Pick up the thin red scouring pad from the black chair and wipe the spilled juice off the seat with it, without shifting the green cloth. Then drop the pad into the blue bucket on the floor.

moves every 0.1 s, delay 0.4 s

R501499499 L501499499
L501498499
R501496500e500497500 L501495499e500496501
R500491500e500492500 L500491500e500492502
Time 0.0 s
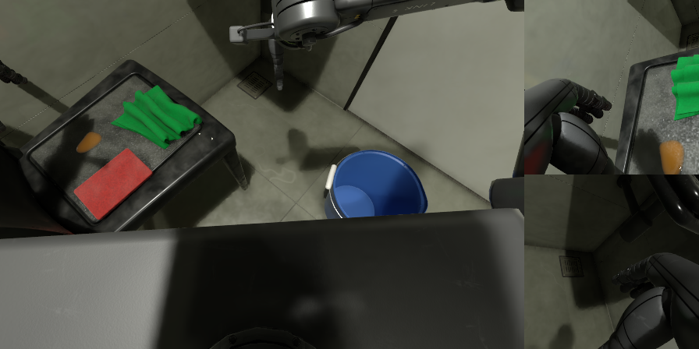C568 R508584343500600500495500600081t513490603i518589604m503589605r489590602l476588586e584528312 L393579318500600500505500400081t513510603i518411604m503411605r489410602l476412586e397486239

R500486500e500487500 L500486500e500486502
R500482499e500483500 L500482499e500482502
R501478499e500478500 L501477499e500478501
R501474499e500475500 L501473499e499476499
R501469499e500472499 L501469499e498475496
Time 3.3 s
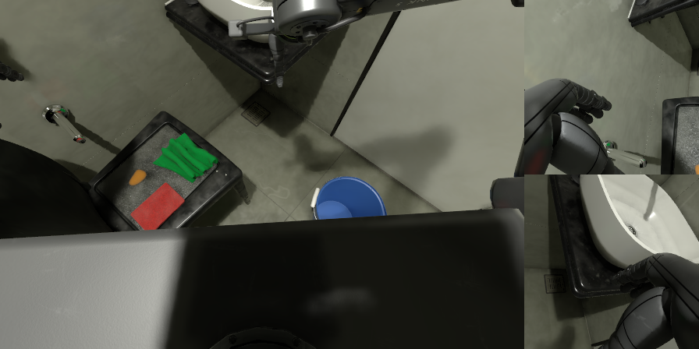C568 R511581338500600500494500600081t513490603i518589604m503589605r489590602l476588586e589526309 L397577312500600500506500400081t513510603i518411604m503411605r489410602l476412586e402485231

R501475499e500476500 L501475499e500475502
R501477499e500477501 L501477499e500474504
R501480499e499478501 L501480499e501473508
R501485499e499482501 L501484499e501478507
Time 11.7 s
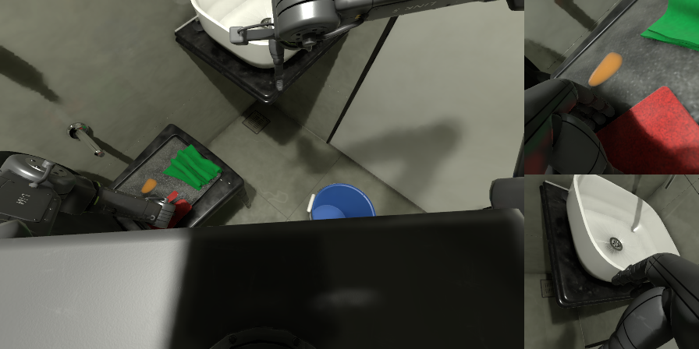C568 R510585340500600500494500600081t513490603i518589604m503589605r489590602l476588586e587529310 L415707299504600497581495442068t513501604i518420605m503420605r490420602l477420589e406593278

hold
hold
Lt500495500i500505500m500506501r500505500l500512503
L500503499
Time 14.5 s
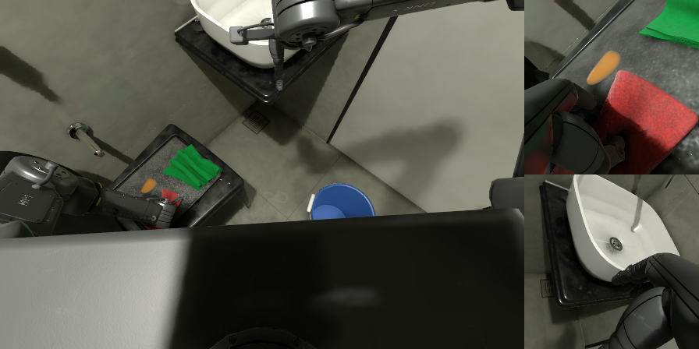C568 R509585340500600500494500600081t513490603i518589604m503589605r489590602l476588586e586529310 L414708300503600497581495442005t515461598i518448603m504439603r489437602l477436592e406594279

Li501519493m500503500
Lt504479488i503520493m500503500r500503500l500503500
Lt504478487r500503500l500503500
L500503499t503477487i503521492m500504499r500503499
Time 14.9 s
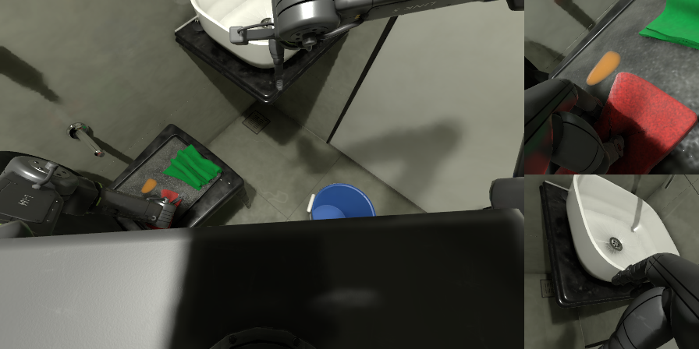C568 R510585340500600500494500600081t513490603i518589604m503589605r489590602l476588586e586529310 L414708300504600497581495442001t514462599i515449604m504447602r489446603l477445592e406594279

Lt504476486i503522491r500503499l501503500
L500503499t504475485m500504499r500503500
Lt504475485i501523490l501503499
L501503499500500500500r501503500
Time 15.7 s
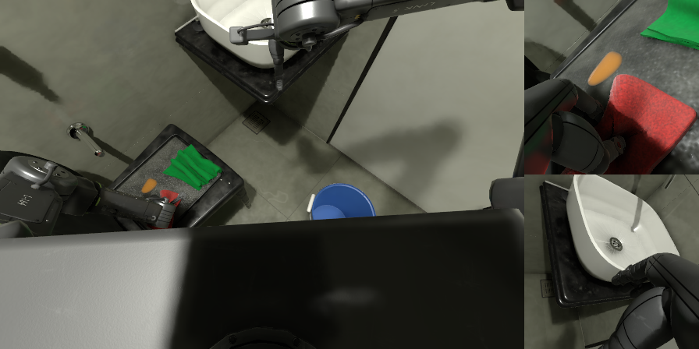C568 R510585340500600500494500600081t513490603i518589604m503589605r489590602l476588586e586529311 L414708300503600497581496442000t514462601i517450605m503451602r489452603l477451592e406594279

L501503500t505473483i498525488m501506497r500503500l500502500
Ll500502500
Lr500502499
L501502499
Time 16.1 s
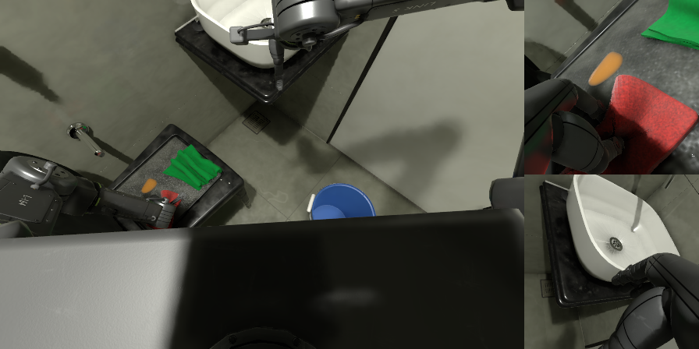C568 R510585340500600500494500600081t513490603i518589604m503589605r489590602l476588586e586529310 L414708300503600497582496442000t512461601i518451606m503450604r490453603l477452592e406594279

Lm500507497
hold
hold
Ll500502500
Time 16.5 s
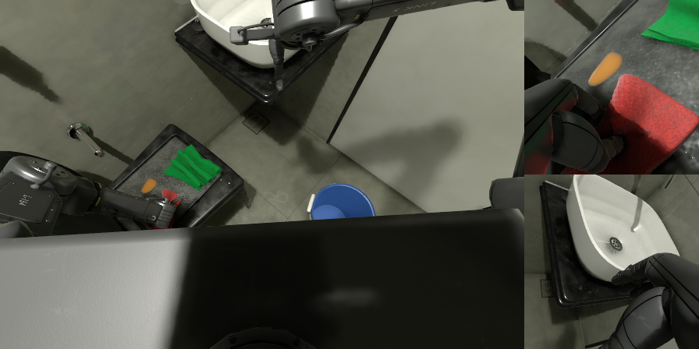C568 R510585340500600500494500600081t513490603i518589604m503589605r489590602l476588586e586529310 L414708300503600497582496442000t512460600i519452606m504450604r490455603l477453592e406594279

hold
Lr500502500
Lt506474484
hold
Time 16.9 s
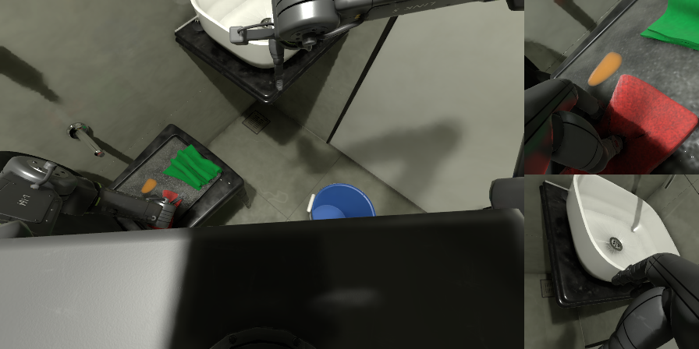C568 R510585340500600500494500600081t513490603i518589604m503589605r489590602l476588586e586529310 L414708300503600497582496442000t512459600i519452606m503451604r490455602l476453592e406594279

Li497523489
Lt506474483i497524489m501507497
Ll501502499
Lt506473482r500502499
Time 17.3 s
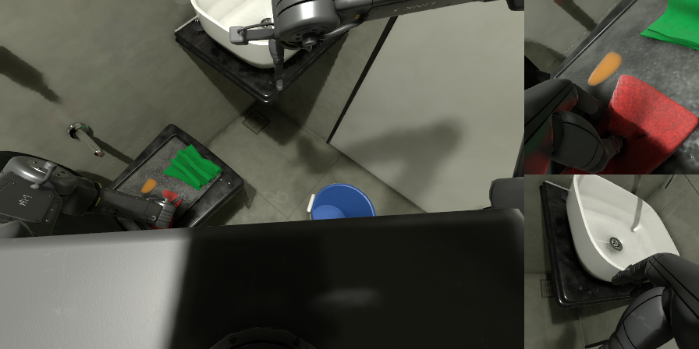C568 R510585340500600500494500600081t513490603i518589604m503589605r489590602l476588586e586529310 L414708300503600497581496442000t512459601i519453606m503451604r489456603l476454592e406594279

Li497525488
hold
hold
Lm500508496
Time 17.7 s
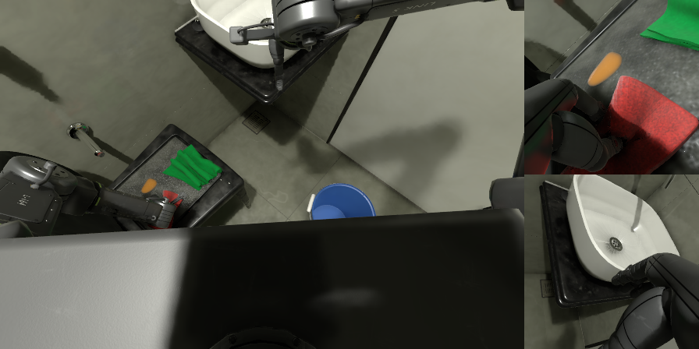C568 R510585340500600500494500600081t513490603i518589604m503589605r489590602l476588586e586529310 L414707300503600497581496442000t511460601i518453606m504451604r489456603l477455592e406594279

hold
hold
hold
L500496499
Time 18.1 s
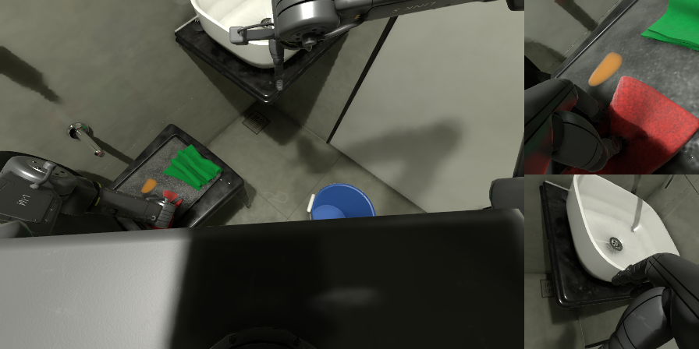C568 R510585340500600500494500600081t513490603i518589604m503589605r489590602l476588586e586529310 L414707300503600497581496442000t511459601i519453606m504451604r489457602l477455592e406594279

L500490499e491494496
L500479499r500502500e481488491
L499469499t507472482l500502500e472483485
L494459505e465478479
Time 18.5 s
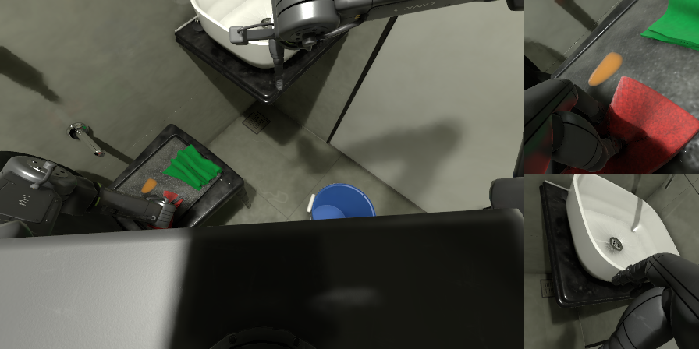C568 R510585340500600500494500600081t513490603i518589604m503589605r489590602l476588586e586529310 L414707300503600497582496442000t510459601i519454606m503451604r489457602l477455592e406594279

L486456512501499500500t507471481e465476476
L473466520501498501500e473479481
L463481526502497501500e484485490
L458494528502496502500e494491498
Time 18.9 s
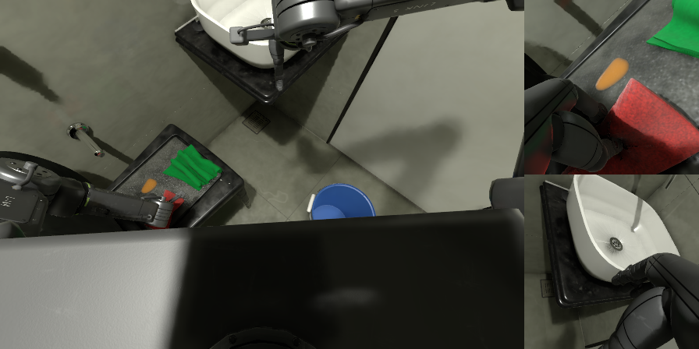C568 R510585339500600500494500600081t513490603i518589604m503589605r489590602l476588586e587529310 L415700299503600497582496442000t510461602i519455606m504452604r489457603l476456592e398588274

L459500526502496502500e499496502
L466502521e502499504
L474503516501498501500
L485501509501498501500
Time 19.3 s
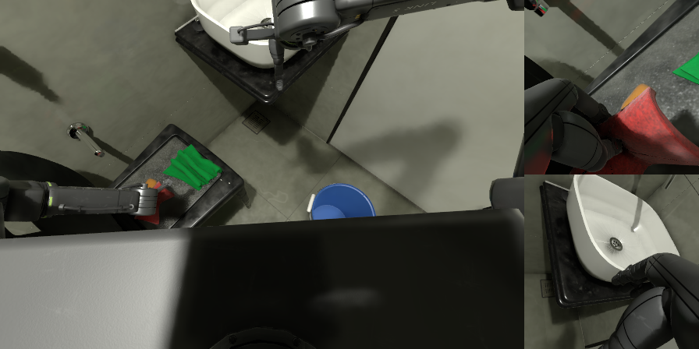C568 R510585340500600500494500600081t513490603i518589604m503589605r489590602l476588586e587529310 L405690306502600498583497444000t510461602i519455606m504452604r489457603l476457592e391582269

hold
hold
hold
hold
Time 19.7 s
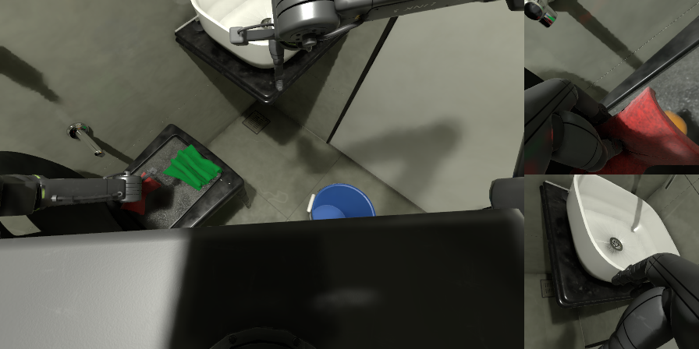C568 R510585340500600500494500600081t513490603i518589604m503589605r489590602l476588586e587529310 L394691313501600499585499447000t510461602i519456606m504452604r489457603l476457592e391582270

hold
hold
hold
hold
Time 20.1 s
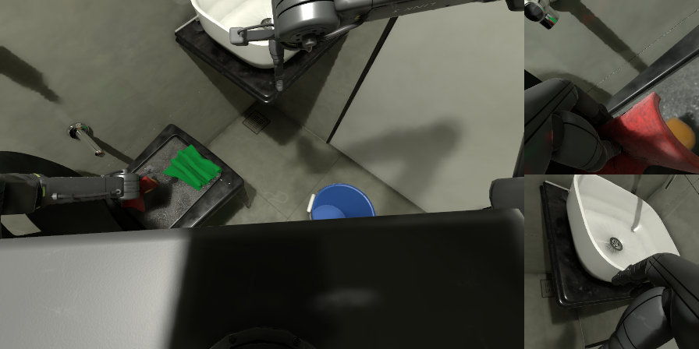C568 R510585340500600500494500600081t513490603i518589604m503589605r489590602l476588586e587529310 L393691314501600500585499448000t508461602i519456606m503450605r489457603l476457592e391582270

hold
L500500500
hold
hold
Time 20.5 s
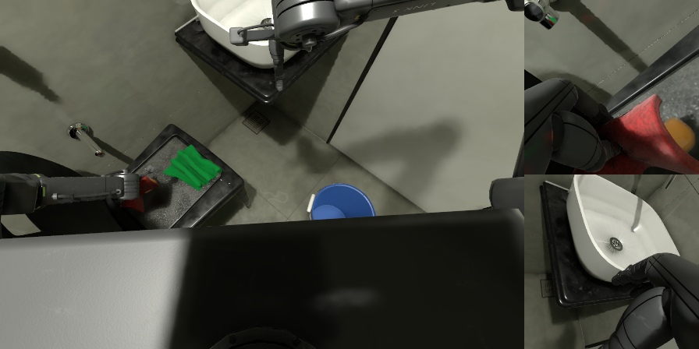C568 R510585340500600500494500600081t513490603i518589604m503589605r489590602l476588586e587529310 L393691314500600500585499448000t508461602i519457605m503450605r489457603l476457592e392582270

hold
hold
hold
hold
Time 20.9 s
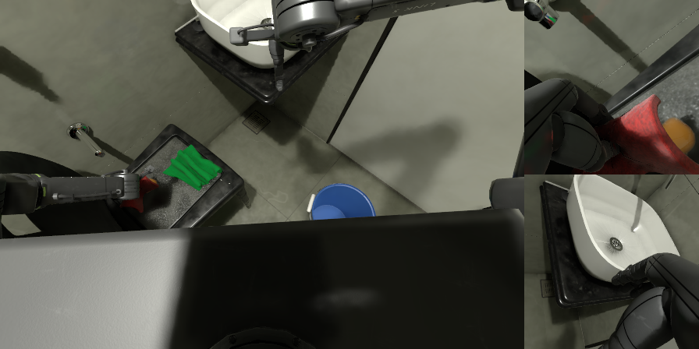C568 R510585340500600500494500600081t513490603i518589604m503589605r489590602l476588586e587529310 L393692314501600500585499448000t507460601i519458605m503449605r489456603l476457592e392583270

Li497518490
hold
hold
hold
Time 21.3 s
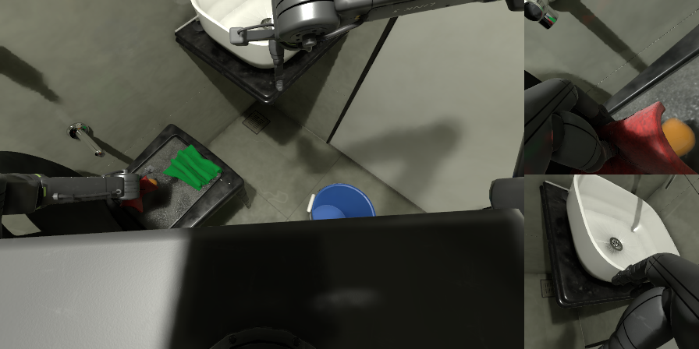C568 R510585340500600500494500600081t513490603i518589604m503589605r489590602l476588586e587529310 L393692314500600500585499448000t505460601i518460604m503448605r489456603l476457592e392583270

hold
hold
hold
hold
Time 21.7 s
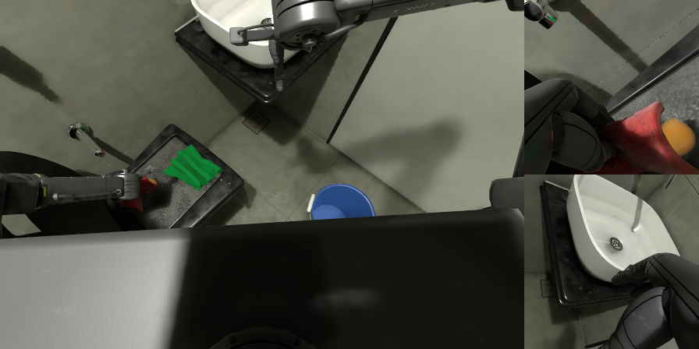C568 R510585340500600500494500600081t513490603i518589604m503589605r489590602l476588586e587529310 L393692314500600500585499448000t505460601i518460604m503448605r489456603l476457592e392583270

hold
hold
hold
hold
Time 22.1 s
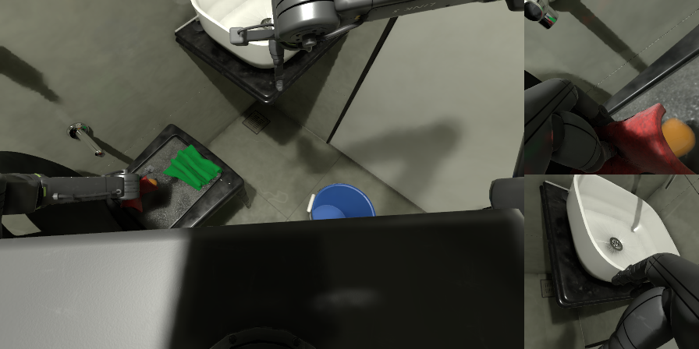C568 R510585340500600500494500600081t513490603i518589604m503589605r489590602l476588586e587529310 L393692314500600500585499448000t505460601i518460604m503448605r488456604l476457592e392583270

hold
hold
hold
hold
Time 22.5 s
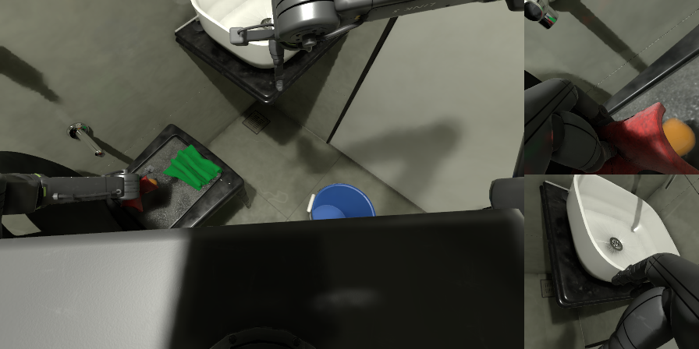C568 R510585340500600500494500600081t513490603i518589604m503589605r489590602l476588586e587529310 L393692314500600500585499448000t505460601i518460604m503448605r488456604l476457592e392583270

hold
L501505500
L501513502
L501524504
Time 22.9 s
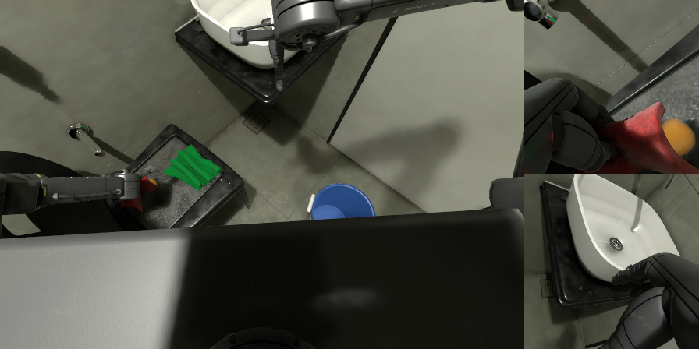C568 R510585340500600500494500600081t513490603i518589604m503589605r489590602l476588586e587529310 L393692314500600500585499448000t505460601i518460604m503448605r488456604l476457592e392583270

L500531506
L498534506
L495533507501501501500
L495526505
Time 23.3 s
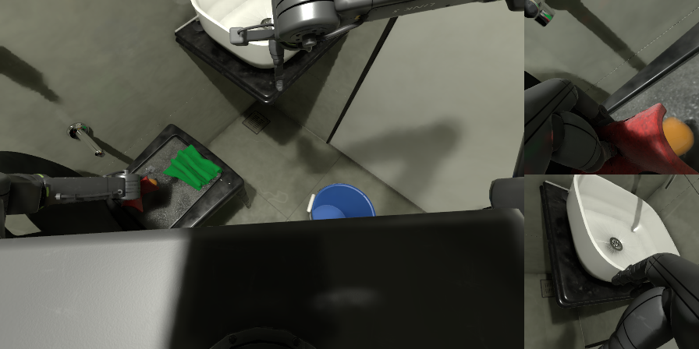C568 R510585340500600500494500600081t513490603i518589604m503589605r489590602l476588586e587529310 L393694315501600500586499448000t505460601i518460604m503448605r488455604l476457592e394586271

L494515503
L493503500
L490498498
L485499501
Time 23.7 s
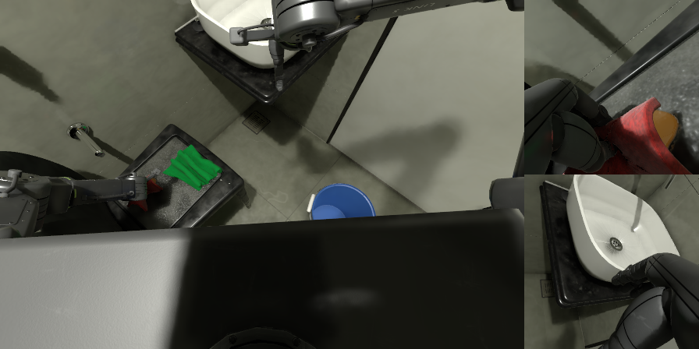C568 R510585340500600500494500600081t513490603i518589604m503589605r489590602l476588586e587529310 L391706317500600500585500448000t504460601i518460604m504447605r488456604l476457592e404596273

L480501505
L479501510
L481500513
L486500514
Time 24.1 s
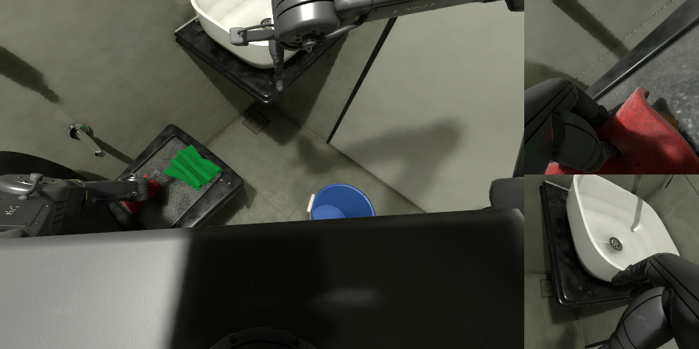C568 R509585340500600500494500600081t513490603i518589604m503589605r489590602l476588586e586529310 L388707318500600500585500447000t504460601i518461604m504447605r488455604l476456592e404597273

L492501513r502508496
L500501509
L507501504r502508496
L514501498
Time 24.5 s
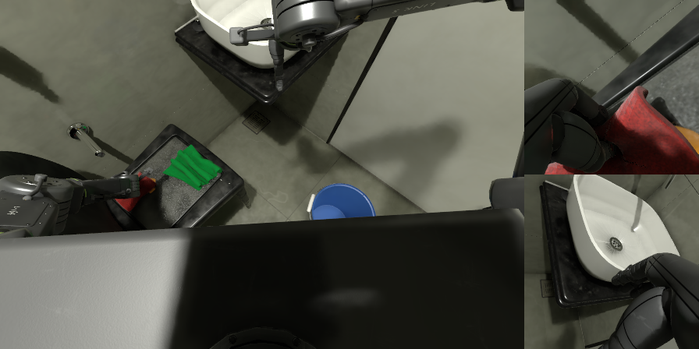C568 R510585340500600500494500600081t513490603i518589604m503589605r489590602l476588586e586529310 L382708321500600500585500447000t504460601i518461604m503447606r488455604l476456592e407598274

L519501493
L521501489
L521501487
L517502487
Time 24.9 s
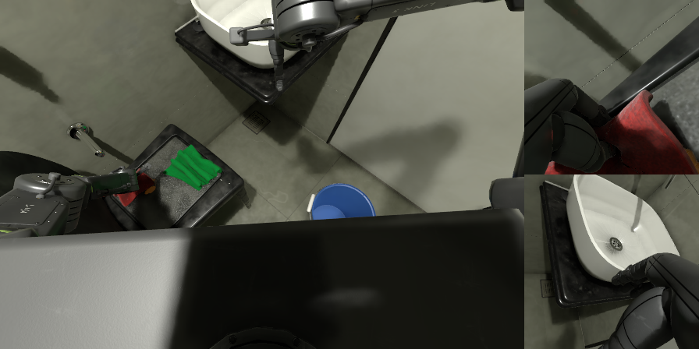C568 R510585340500600500494500600081t513490603i518589604m503589605r489590602l476588586e586529310 L382708324500600500585500447000t503460600i518462604m504447606r489456603l476456592e409599275

L511502488
L502502490
L494502493
L487502497
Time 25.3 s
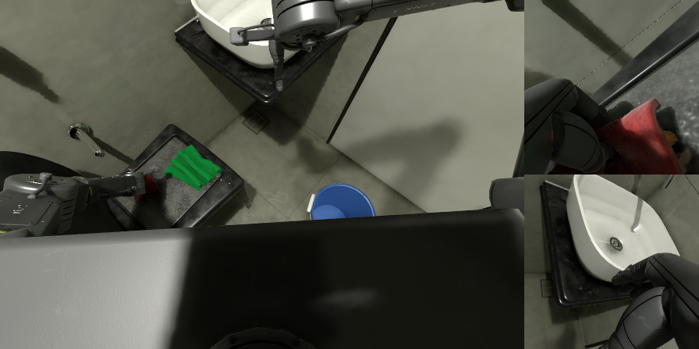C568 R510585340500600500494500600081t513490603i518589604m503589605r489590602l476588586e587529310 L388708321499600500585501447000t502460600i518462604m504446606r489456603l476457592e406598273

L482502502
L480502508
L481501512
L486501514t515471482
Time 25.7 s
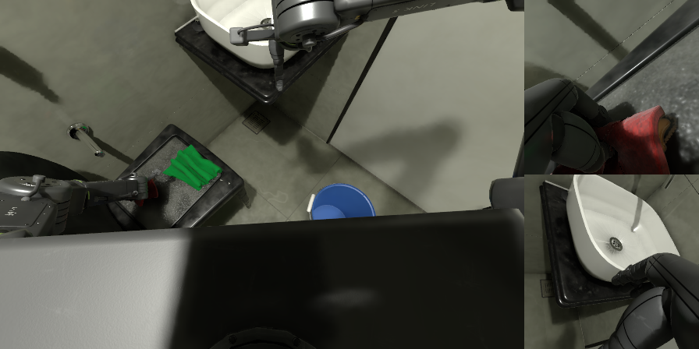C568 R510585340500600500494500600081t513490603i518589604m503589605r489590602l476588586e586529310 L388708319500600500585500447000t503460600i518462604m504446606r489455603l476457592e405598272

L491501513
L496502509
hold
Lr502508496
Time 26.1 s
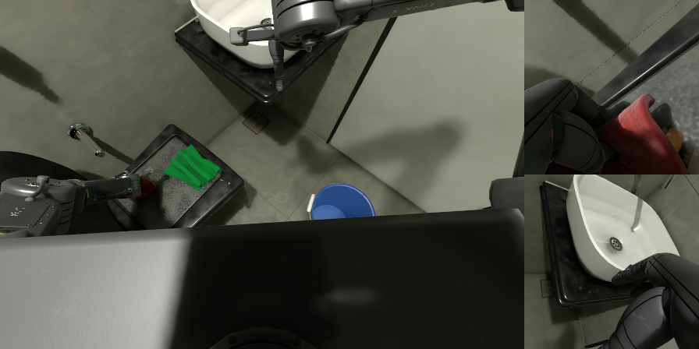C568 R509585340500600500494500600081t513490603i518589604m503589605r489590602l476588586e586529311 L382708322500600500585500447000t502460600i518463603m504446606r489455603l476457592e407599273

Li498514492
hold
Lr502508496
hold
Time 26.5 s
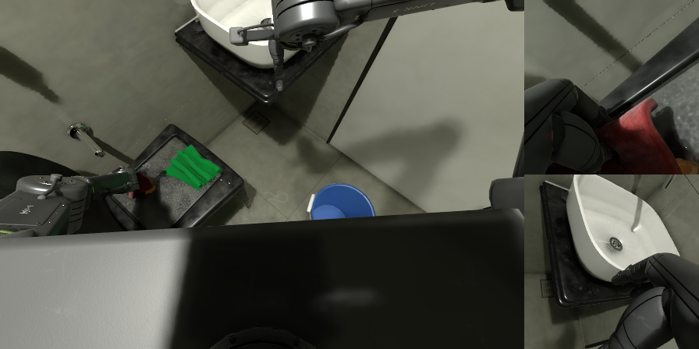C568 R510585340500600500494500600081t513490603i518589604m503589605r489590602l476588586e586529310 L380708325500600500585500448000t501460600i518463603m504447605r488454604l476457592e410601274

hold
Lr501508497
hold
hold
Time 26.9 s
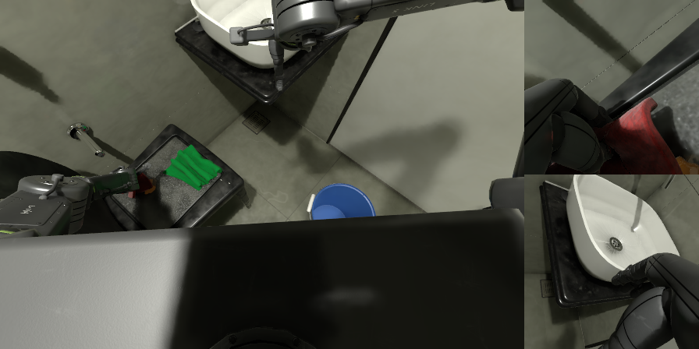C568 R510585340500600500494500600081t513490603i518589604m503589605r489590602l476588586e586529311 L380708325499600500585500448000t501460600i517463603m504447605r489453603l476457592e410601274

hold
hold
Lr502509496
hold
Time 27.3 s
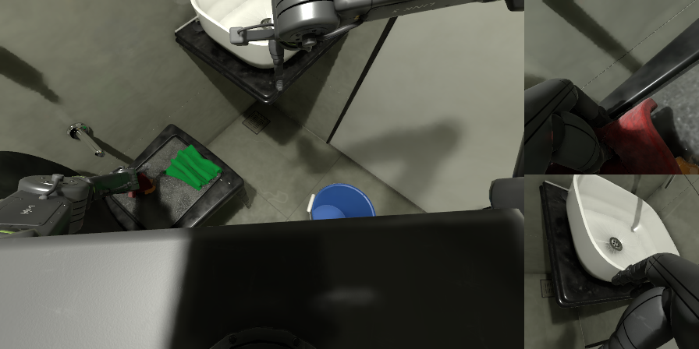C568 R510585340500600500494500600081t513490603i518589604m503589605r489590602l476588586e586529310 L380708325499600500585500448000t500460600i517463603m504447605r489452604l476457592e410601274

hold
hold
hold
L505501502501500501500
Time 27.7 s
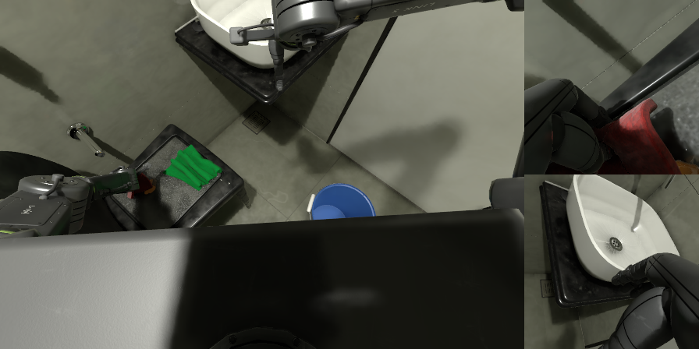C568 R510585340500600500494500600081t513490603i518589604m503589605r489590602l476588586e586529310 L380708325499600500585500448000t500460600i517463603m504447605r489452604l476457592e410601274

L511502506503500503500
L518502510504500505500
L523502512505500507500r501509496
L524502511505500507500
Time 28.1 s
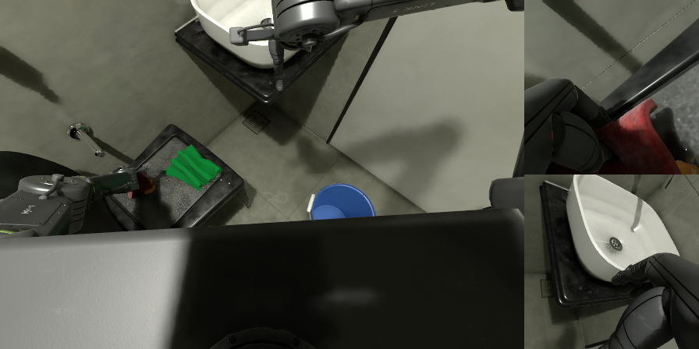C568 R510585340500600500494500600081t513490603i518589604m503589605r489590602l476588586e586529310 L380708325499600500585501448000t500460600i517464603m504447605r489452604l476457592e410601274

L520502508r502509496
L517502503
L517502495t517473484m500513494
L517503488
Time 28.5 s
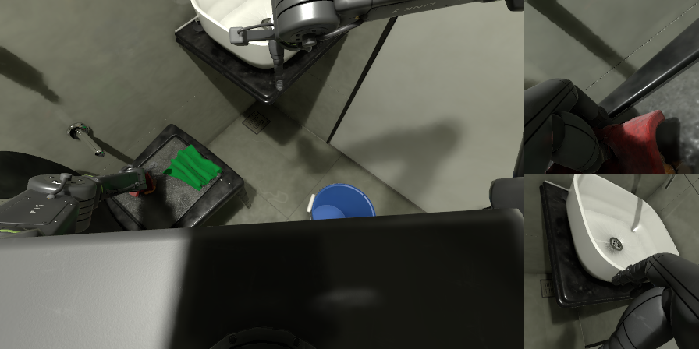C568 R510585340500600500494500600081t513490603i518589604m503589605r489590602l476588586e586529310 L385708328493600504585508448000t499459599i517464603m504447606r488451604l476457592e415603276

L516503482r501509496
L514504478
L511504476
L507504476r502508497
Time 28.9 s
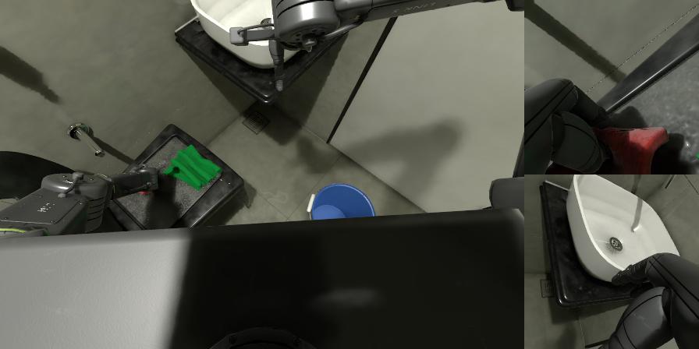C568 R510585340500600500494500600081t513490603i518589604m503589605r489590602l476588586e586529310 L391708329489599506585512448000t500459599i517464603m504446606r489450604l476456592e415603276

L502505477
L495504481
L489504486
L484503493
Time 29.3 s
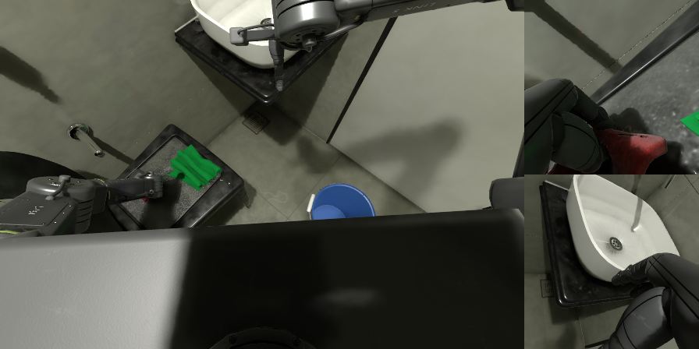C568 R510585340500600500494500600081t513490603i518589604m503589605r489590602l476588586e586529310 L395708323489599506584513448000t500458599i517464603m505446606r488450603l476456592e410602273

L482502501
L483502509
L487501515
L495501517
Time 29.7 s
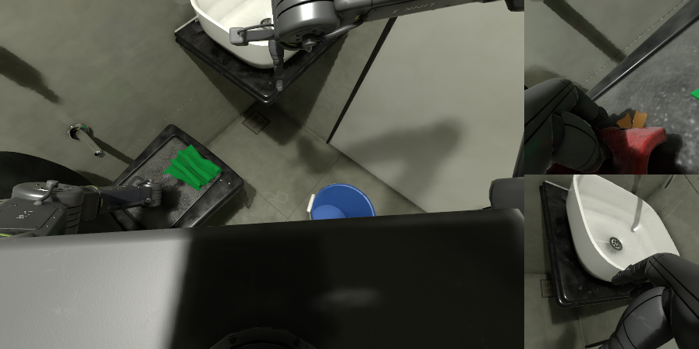C568 R509585340500600500494500600081t513490603i518589604m503589605r489590602l476588586e586529310 L393708318489599506585513448000t500458599i517464603m505446606r489450603l476456592e407601271

L505500515
L513501510
L518501502
L519502495
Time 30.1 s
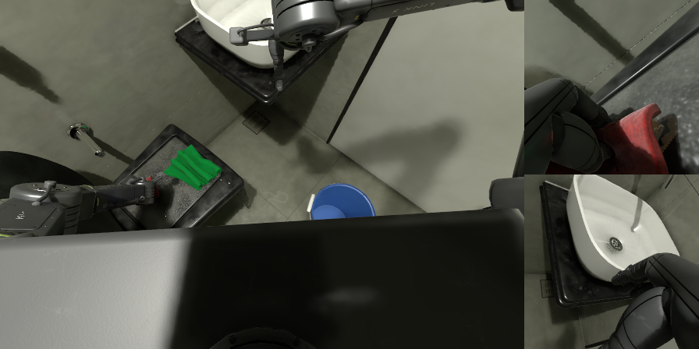C568 R509585340500600500494500600081t513490603i518589604m503589605r489590602l476588586e586529311 L388708321490599506585512448000t500458599i517464603m504446606r489450604l476456592e409601272

L518503488
L513503485
L505503484
L496504489
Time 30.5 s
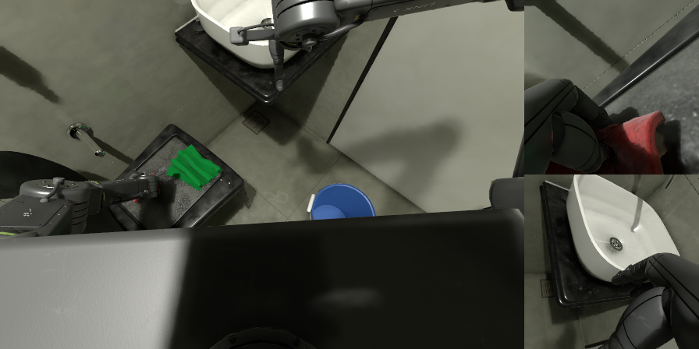C568 R510585340500600500494500600081t513490603i518589604m503589605r489590602l476588586e586529310 L392708324489599506585512448000t500458599i517464603m504446606r489449604l475456592e411602273

L489503498
L486502507
L488502516
R499500500 L491501522t516475485
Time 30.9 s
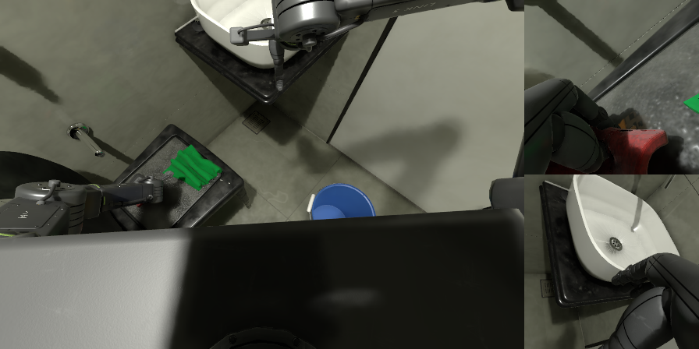C568 R510585340500600500494500600081t513490603i518589604m503589605r489590602l476588586e586529310 L395708320489599506584512448000t500458599i517464603m504445606r489449604l476456592e408602271

L492500525
L493500522
L495500514
L497500506
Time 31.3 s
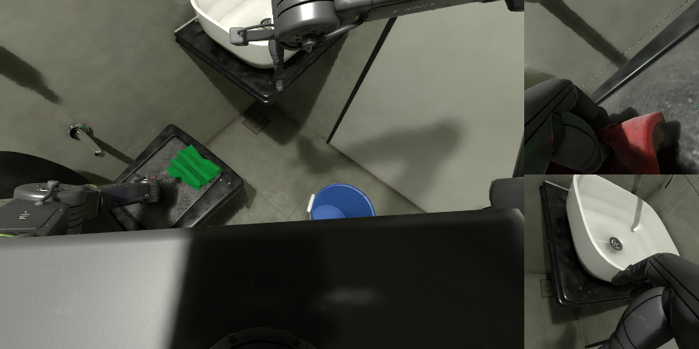C568 R509585340500600500494500600081t513490603i518589604m503589605r489590602l476588586e586529311 L391708323490599506585512448000t500457598i517464603m504446606r489448604l476456592e410602273

hold
hold
hold
L500500500
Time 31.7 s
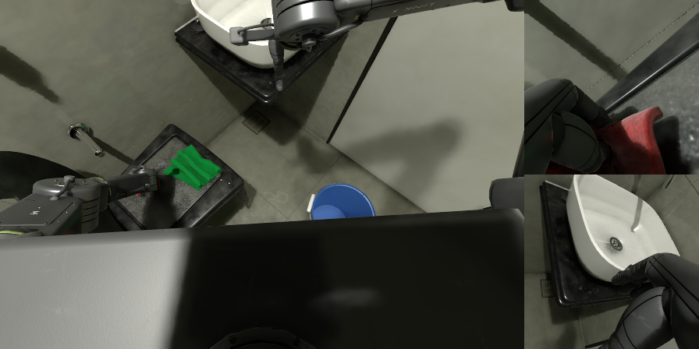C568 R510585340500600500494500600081t513490603i518589604m503589605r489590602l476588586e586529310 L389708329490599506585512448000t501457598i517464603m504445607r489448604l476456592e415604275

hold
hold
hold
hold
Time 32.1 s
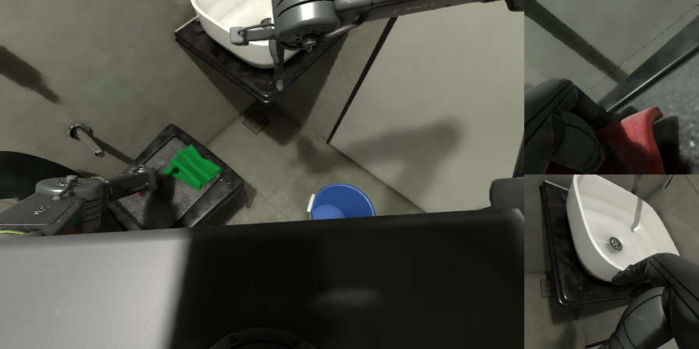C568 R510585340500600500494500600081t513490603i518589604m503589605r489590602l476588586e586529310 L389708329490599506585512448000t501457598i517464603m504445607r489448604l476456592e415604275

hold
hold
hold
hold
